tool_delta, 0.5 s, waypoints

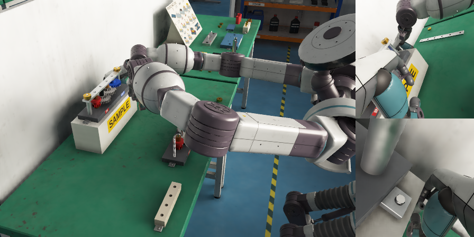R -316 837 1496, -9 100 2, -98 -9 17, 4, tips 24 38 133, 27 71 135, 9 54 86. L -160 723 1213, -3 100 6, 40 7 -91, 16, tips 24 -33 133, 26 -84 135, 9 -54 93. Base. Camera 877, 0 55 84, 100 0 0

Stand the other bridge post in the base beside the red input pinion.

R500502482500500500496t501505498i501495498m500500493 L500500500t500500500i500500500m500501499 B500500500
